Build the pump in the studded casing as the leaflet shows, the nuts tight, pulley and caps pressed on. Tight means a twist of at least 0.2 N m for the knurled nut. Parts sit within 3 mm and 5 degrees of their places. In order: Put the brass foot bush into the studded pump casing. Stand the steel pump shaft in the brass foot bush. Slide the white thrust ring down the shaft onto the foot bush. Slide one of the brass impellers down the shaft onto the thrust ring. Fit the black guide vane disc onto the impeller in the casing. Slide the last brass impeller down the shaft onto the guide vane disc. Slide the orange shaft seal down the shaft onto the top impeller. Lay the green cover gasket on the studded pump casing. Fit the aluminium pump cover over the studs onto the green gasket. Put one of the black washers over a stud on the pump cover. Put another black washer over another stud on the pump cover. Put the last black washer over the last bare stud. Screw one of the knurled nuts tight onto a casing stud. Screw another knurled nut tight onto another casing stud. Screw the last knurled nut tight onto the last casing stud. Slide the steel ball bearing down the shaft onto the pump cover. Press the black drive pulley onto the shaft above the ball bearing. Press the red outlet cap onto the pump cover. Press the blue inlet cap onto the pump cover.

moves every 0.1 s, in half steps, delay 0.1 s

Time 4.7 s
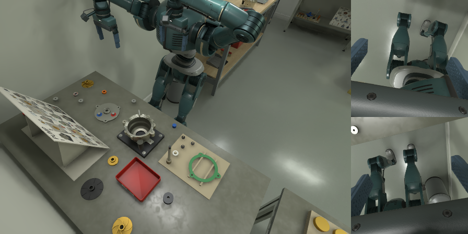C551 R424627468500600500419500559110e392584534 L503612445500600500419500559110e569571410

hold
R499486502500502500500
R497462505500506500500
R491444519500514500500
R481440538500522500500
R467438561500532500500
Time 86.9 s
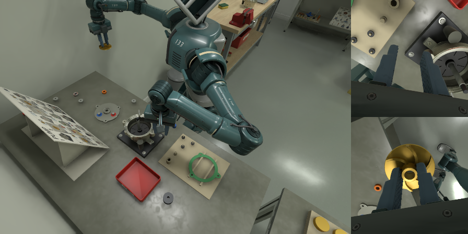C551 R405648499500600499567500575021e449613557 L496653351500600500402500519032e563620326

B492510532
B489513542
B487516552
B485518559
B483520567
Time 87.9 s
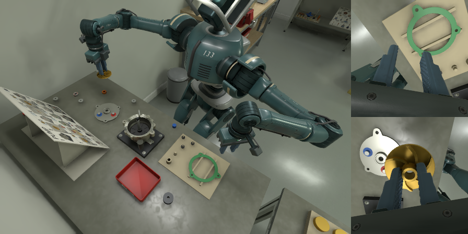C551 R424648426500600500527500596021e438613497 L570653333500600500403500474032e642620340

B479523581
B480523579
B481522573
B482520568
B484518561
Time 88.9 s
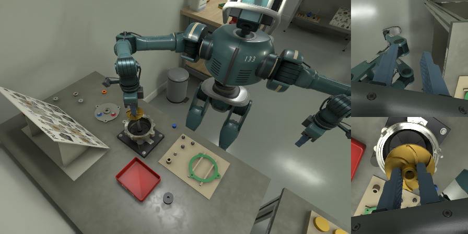C551 R469648372500600500485500599021e452613442 L640653347500600500422500437032e703620383

hold
hold
hold
hold
R500478500
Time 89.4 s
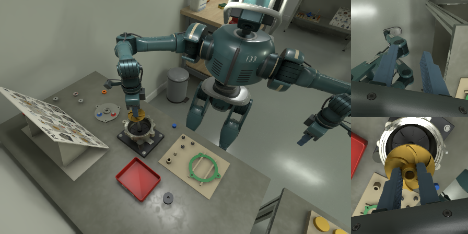C551 R469648371500600500485500599021e452613442 L640653347500600500423500437032e703620383

R500462500e503476495
R504472501500498500500e502474499
R504502501e501486502
R502530501
R500544500500498500500
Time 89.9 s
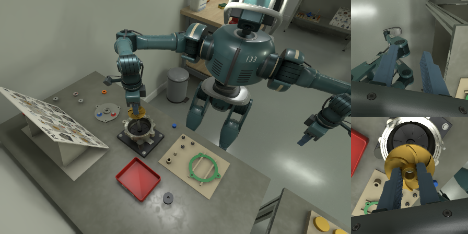C551 R470645371500600500484500599021e452609441 L640653347500600500423500436032e703620383

R500532500
hold
hold
hold
R501500502
R501504502
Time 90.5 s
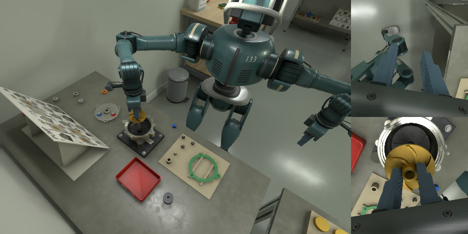C551 R470650371500600500483500599021e452611442 L640653347500600500423500436032e703620383

R499506502
R499506502
R499508502
R501510502
R500510500
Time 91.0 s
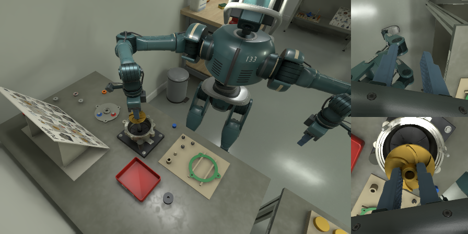C551 R470652372500600500483500599021e452612443 L640653347500600500423500436032e703620383

R500510500
R500510500
R501508502
R500506500
hold
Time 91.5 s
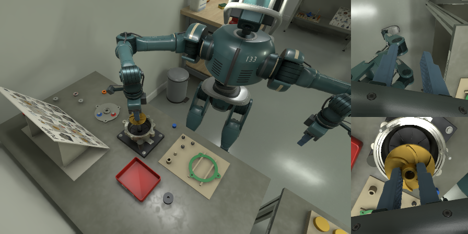C551 R470655372500600500483500599021e452613444 L640653347500600500423500436032e703620383

hold
hold
R502522501
R502548501
R501564502
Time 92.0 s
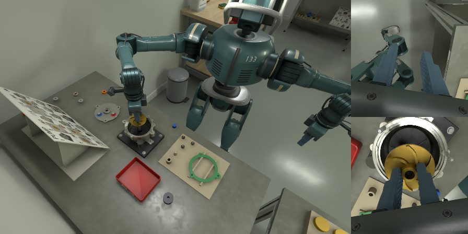C551 R470658372500600500483500599021e452614444 L640653347500600500423500436032e703620383

R500566500
R502560499
R502550501500500500511
R501528502
hold
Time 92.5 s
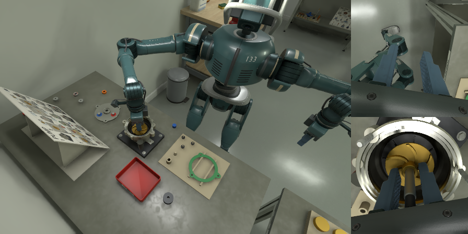C551 R470674372500600500483500599032e452620445 L640653347500600500423500436032e703620383

R500500500
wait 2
R500470500
R500436500
R499404498
R501394502500502500508
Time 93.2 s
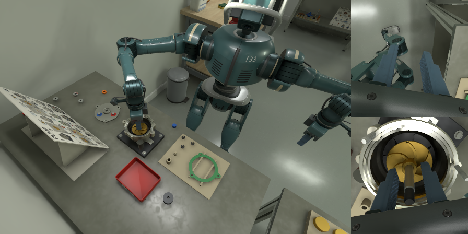C551 R470668372500600500483500599032e451618445 L640653347500600500423500436032e703620383

R494410508500506500500
R485442521500508500500
R464484543500514500500
R445514564500520500500e491498573
R429532583500526500500
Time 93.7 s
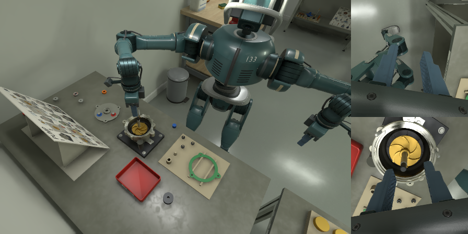C551 R465650378500600499492501600040e450612453 L640654347500600500423500436032e703620383

R423538593500532500500
R421542598502536499500
R419542598502540499500
R418540596501542502500
R420540596501542502500
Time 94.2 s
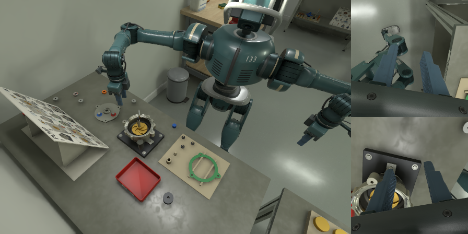C551 R446659400500600500519500598040e451615474 L640653347500600500423500436032e703620383

R419542598500542500500
R420542596500542500500
R419540598500542500500
R420540596500540500500
R419540598501536502500
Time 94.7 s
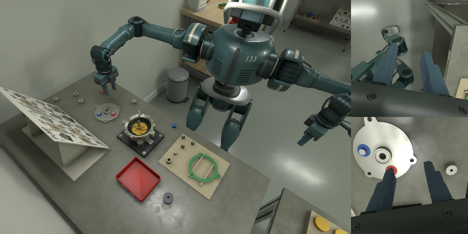C551 R423671428500600499558500582040e458614496 L640653347500600500423500436032e703620383

R421542593502532501500
R436542577501526502500
R453546558500518500500
R472552534500512500500
R487554512501508502500
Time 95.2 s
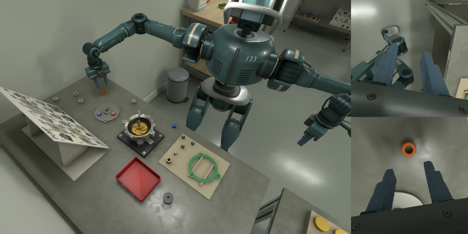C551 R407681447500600500575500566040e460614499 L640653347500600500423500436032e703620383

R496536501
R500514500
R502500499500500500500
hold
hold
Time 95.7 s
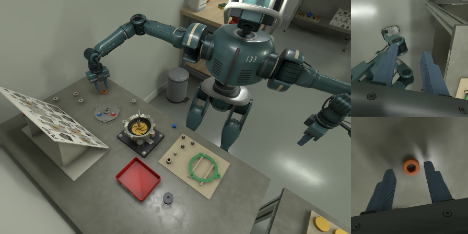C551 R405689449500600500578500563040e459614497 L640653347500600500423500436032e703620383

R502504499
R504506499
R504508499
R504508499
R502510499
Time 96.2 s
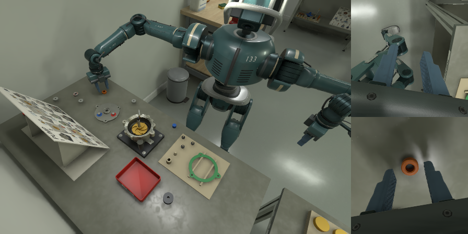C551 R406690448500600500578500563040e459614497 L640653347500600500423500436032e703620383

R502510499
R500510500
R500510500
R500510500
R500510500
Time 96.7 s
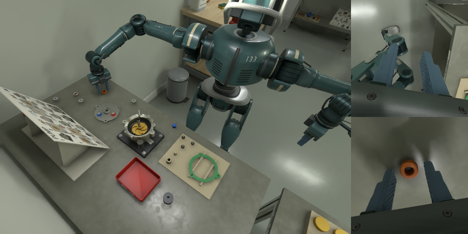C551 R406693448500600500578500563040e459614497 L640653347500600500423500436032e703620383

R500510500
R500508500
hold
R500502500
R500500500500500500460
hold
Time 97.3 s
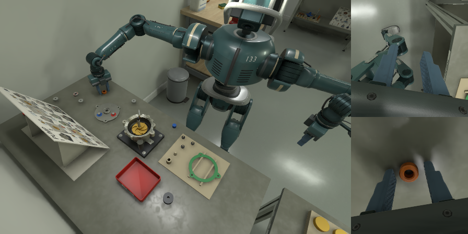C551 R406695448500600500578500563040e458615496 L640653347500600500423500436032e703620383

R500500500
hold
hold
hold
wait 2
R503474497500496500500
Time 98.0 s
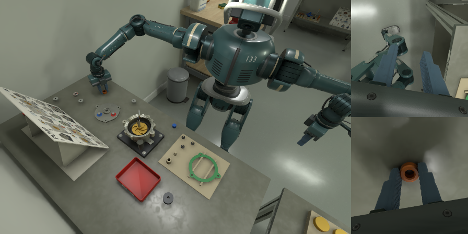C551 R406694448500600500578500563024e458615496 L640653347500600500423500436032e703620383

R508448490500492500500
R524438467500488500500e505502509
R543444445499482498500
R561448419499474498500
R571448409500468500500
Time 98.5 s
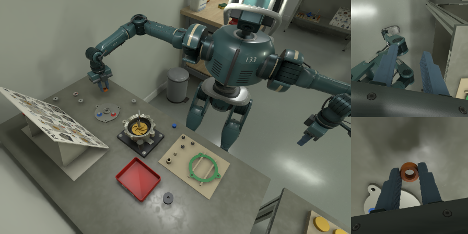C551 R415681438500600499568500573024e459615497 L640653347500600500423500436032e703620383

R577448401500464500500
R576448403500460500500
R576450403501458498500e477502444
R577450401501456498500e472498433
R577450401499458498500e475494424 Le503494503
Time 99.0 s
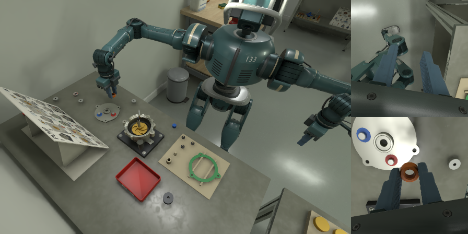C551 R435667412500600500537500593024e454615485 L640653347500600500423500437032e703619383

R577448401500456500500e478494417 Le502500501
R576448403500458500500e484494409
R576448403500460500500e488490402
R577448403499464498500e495484396
R574450406499468498500
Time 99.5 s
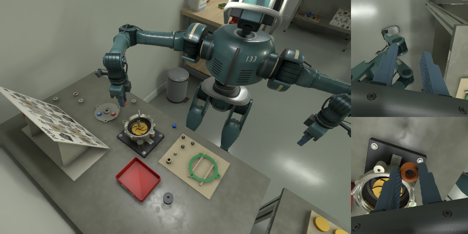C551 R455653387500600500501500600024e450613460 L640653347500600500423500436032e703619383

R565462416500474500500
R552476432498480501500
R532504458498488501500
R517524479498492499500
R506526492499496498500
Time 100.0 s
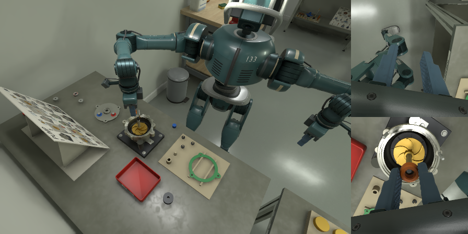C551 R467649372500600500485500599024e452611444 L640654347500600500423500436032e703619383

R501512498500498500500
R500500500
hold
hold
hold
R498500501
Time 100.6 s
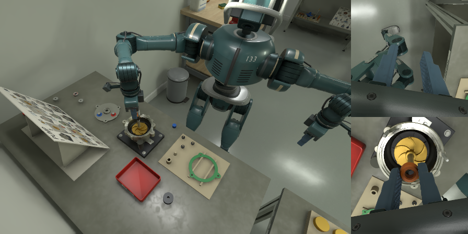C551 R467651372500600500483500599024e452612443 L640653347500600500423500436032e703620383

hold
R498500501
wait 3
R502502499
R506504500
R509506502
R511506501
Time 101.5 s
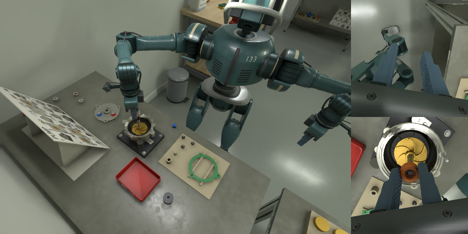C551 R468652372500600500483500599024e452612444 L640653347500600500423500436032e703620383

R511506501
R510506499
R506508500
R502510501
R501512502
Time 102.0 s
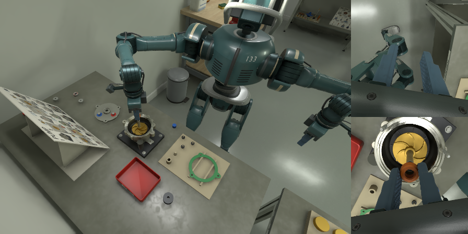C551 R470653372500600500483500599024e452613443 L640653347500600500423500436032e703620383

R500512500
R500512500
R500510500
R500506500
hold
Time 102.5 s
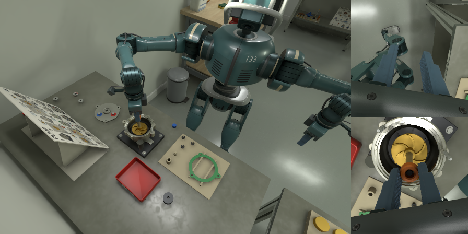C551 R470656372500600500484500599024e452614444 L640653347500600500423500436032e703620383

hold
R502520499
R501538498
R500552500
R499552498
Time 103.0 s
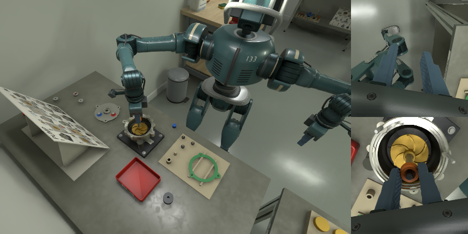C551 R470661372500600500484500599024e452615444 L640653347500600500423500436032e703620383

R500546500
R500534500500500500512
R500520500
hold
hold
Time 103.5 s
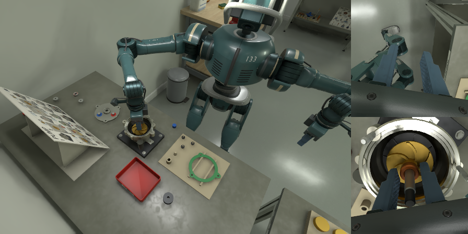C551 R470671372500600500484500599034e452619444 L640653347500600500423500436032e703620383

hold
hold
R500472500
R500442500500500500487e499472496
R500412500
R502404499500498500500
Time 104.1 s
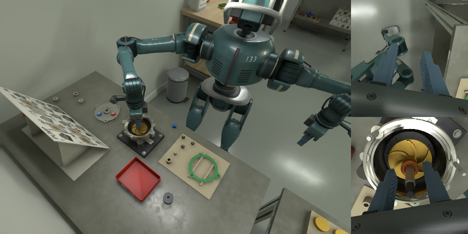C551 R470665372500600500483500599034e451617444 L640653347500600500423500436032e703620383

R513424494500494500500
R525456487500492500500
R549494474500486500500
R573524464500478500500
R592544457502470499500
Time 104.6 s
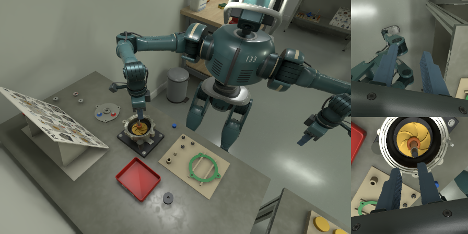C551 R478651368500600500475500597023e454612436 L640653347500600500423500436032e703620383

R601550450500466500500
R606552449500462500500
R604550449500460500500
R604550449500458500500e552516418
R604550449498458501500e559516420
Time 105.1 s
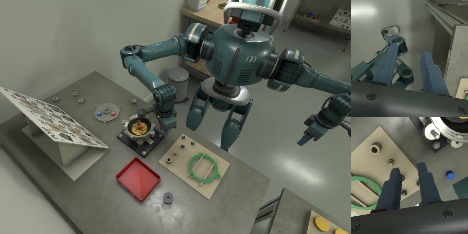C551 R504664355500600501445499584023e465617415 L640653347500600500423500436032e703619383

R606550449498462501500e565522425
R603550452499466498500e568522430
R584552459499472498500
R562552469498480501500
R533554483498488501500
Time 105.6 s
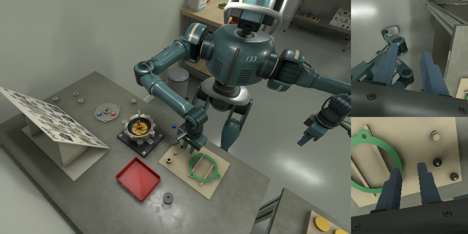C551 R528676344500600501423500564023e478621401 L640654347500600500423500436032e703620383

R513554494500492500500
R501536498
R500514500
hold
hold
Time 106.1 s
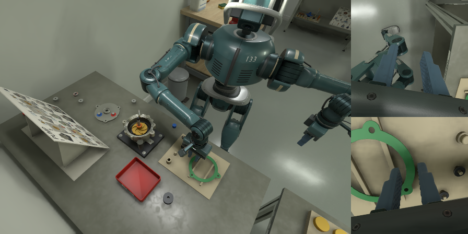C551 R532686342500600500419499559023e483626398 L640653347500600500423500437032e703620383

hold
R500504500
R500508500
R498510501
R498510501
R498510501499500498500
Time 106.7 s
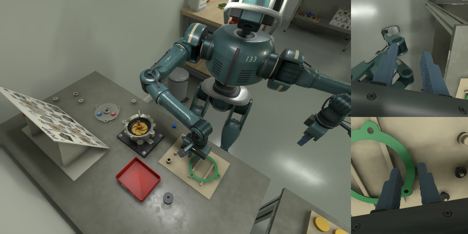C551 R532688342500600500419500559023e483627398 L640653347500600500423500436032e703620383

R500510500
R500510500
R500510500
R500510500
R500508500
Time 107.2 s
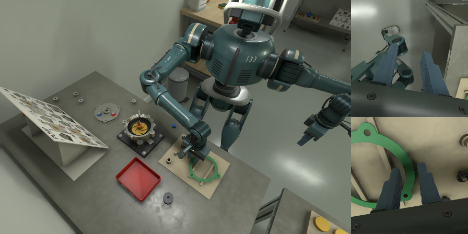C551 R532690342501600500419500559023e483628398 L640653347500600500423500436032e703620383

R500508500
R500510500
R500510500
R500510500
hold
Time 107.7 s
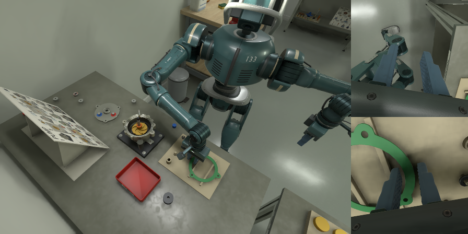C551 R532693342501600500419500559023e483629398 L640653347500600500423500436032e703620383

hold
hold
R500500500498500501477
hold
R500500500500500500500
hold
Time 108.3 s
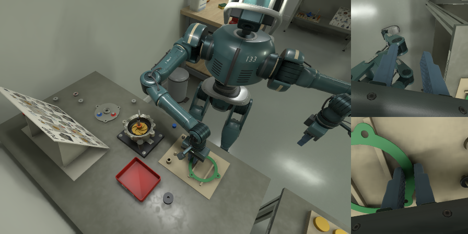C551 R532693342500600499419501559014e483630399 L640653347500600500423500436032e703620383

hold
hold
R498472501
R495444503
R476426511
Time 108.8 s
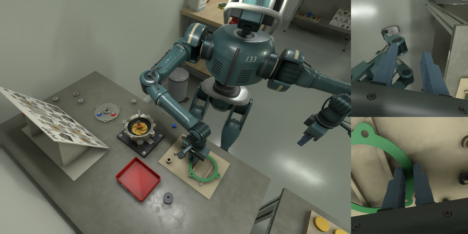C551 R532687342500600499419501559013e482627399 L640653347500600500423500436032e703620383

R452426523
R426426534
R412426542
R407426546
R405426546
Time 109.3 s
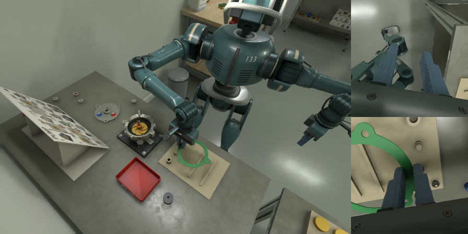C551 R516670350501600499419501559013e471619408 L640653347500600500423500437032e703620383

R401430547
R397438548
R392450552
R390460552502498501500
R384468554
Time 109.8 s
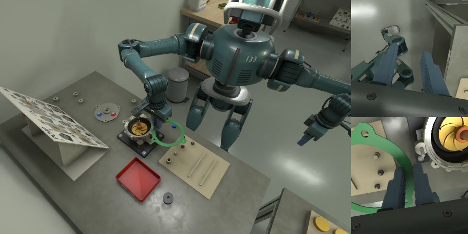C551 R488654363501600499419501559013e457612427 L640654347500600500423500436032e703620383

R386476553
R388480553
R399486550
R425506537
R452528523
